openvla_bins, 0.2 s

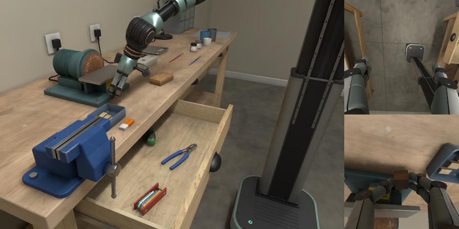R -204 -88 897, -45 76 47, -9 48 -87, 25, tips 0 -22 145, 12 21 146, -12 21 146. L 783 -302 388, -4 87 48, -92 -22 31, 126, tips 0 75 145, 12 -74 147, -12 -74 147. Camera 577, 4 -87 -48

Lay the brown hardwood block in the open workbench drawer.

133 128 127 129 130 128 21 128 128 128 128 128 128 128 128 128 128 128 128 128 128 128 255 128 128 128 128 128 128 128 128 128
